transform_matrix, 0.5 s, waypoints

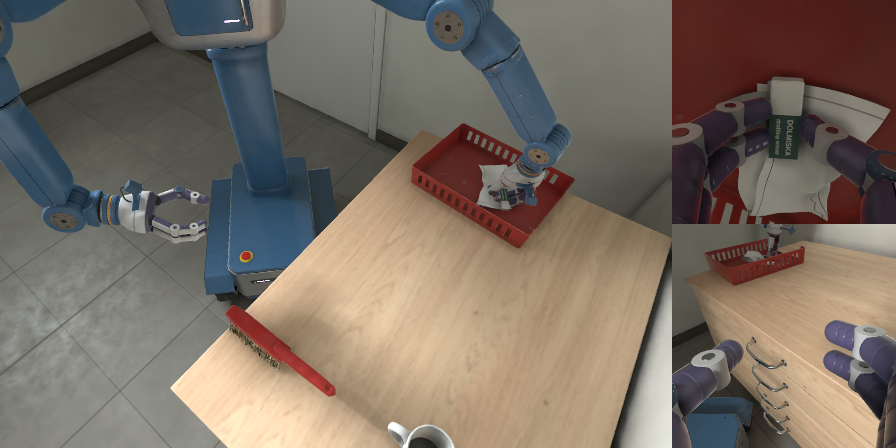R 469 -72 190, -3 96 -27, 100 3 0, 56, tips 0 -37 145, 12 36 147, -12 36 147. L 390 669 33, -24 5 -97, -14 -99 -2, 16, tips 0 18 145, 12 -16 147, -12 -16 146. Camera 997 153 799, -60 6 -80, 13 99 -2
right matrix: -0.013 0.999 -0.029 0.469 0.272 0.032 0.962 -0.072 0.962 0.005 -0.272 0.190; gripper: 0.056; thumb: 0.000 -0.037 0.145; index: 0.012 0.036 0.147; middle: -0.012 0.036 0.147
left matrix: 0.961 -0.138 -0.239 0.390 -0.129 -0.990 0.052 0.669 -0.244 -0.019 -0.970 0.033; gripper: 0.016; thumb: 0.000 0.018 0.145; index: 0.012 -0.016 0.147; middle: -0.012 -0.016 0.146

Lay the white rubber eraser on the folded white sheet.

right matrix: -0.013 0.999 -0.029 0.468 0.271 0.032 0.962 -0.072 0.962 0.005 -0.272 0.190; index: 0.012 0.036 0.146
left matrix: 0.962 -0.138 -0.238 0.389 -0.129 -0.990 0.052 0.669 -0.242 -0.019 -0.970 0.033; gripper: 0.028; thumb: 0.000 0.025 0.145; index: 0.012 -0.024 0.147; middle: -0.012 -0.024 0.146
